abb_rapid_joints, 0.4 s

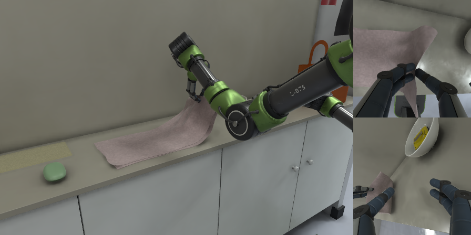R joints 8 3 106 91 -61 77, 638 -113 85, 74 52 -42, 0 -63 -78, 70, tips 0 -44 145, 12 43 147, -12 43 147. L joints 4 43 84 52 -107 107, 712 165 145, 22 -14 -96, 0 -99 14, 0, tips 0 13 145, 12 -2 147, -12 -3 146. Torso joints 530. Camera -109 766 436, 80 -49 -35, -53 -85 -1
T_ROB_R: MoveAbsJ [7.6,2.7,105.7,91.5,-60.6,76.9], vmax, fine, tool0;
T_ROB_R: g_MoveTo 69.9;
T_ROB_R: Set_thumb [0.0,-44.0,145.1];
T_ROB_R: Set_index [11.5,43.0,146.7];
T_ROB_R: Set_middle [-11.5,43.0,146.7];
T_ROB_L: MoveAbsJ [4.5,43.0,83.6,52.1,-107.1,106.8], vmax, fine, tool0;
T_ROB_L: g_MoveTo 0.0;
T_ROB_L: Set_thumb [0.0,13.3,145.5];
T_ROB_L: Set_index [11.5,-2.4,147.2];
T_ROB_L: Set_middle [-11.5,-2.7,146.0];
Set_torso [530.4];

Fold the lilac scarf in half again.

T_ROB_R: g_MoveTo 69.8;
T_ROB_R: Set_thumb [0.0,-43.8,145.1];
T_ROB_R: Set_index [11.5,43.5,146.7];
T_ROB_R: Set_middle [-11.5,42.8,146.8];
T_ROB_L: MoveAbsJ [12.4,45.4,80.5,57.6,-111.1,103.5], vmax, fine, tool0;
T_ROB_L: Set_thumb [0.0,5.1,142.4];
T_ROB_L: Set_index [11.5,4.8,144.0];
T_ROB_L: Set_middle [-11.5,1.8,143.9];
